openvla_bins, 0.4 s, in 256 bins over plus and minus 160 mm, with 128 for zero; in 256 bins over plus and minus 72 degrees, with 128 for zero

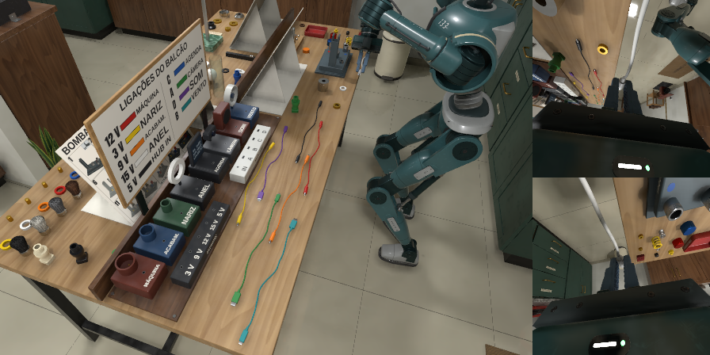R 488 -661 1637, 19 16 97, -95 -24 22, 10. L 375 -430 1418, -20 96 20, 94 24 -23, 10. Base. Camera 886, 0 -68 -73

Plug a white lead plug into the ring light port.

128 128 128 128 128 128 1 128 128 128 128 128 128 1 110 181 128
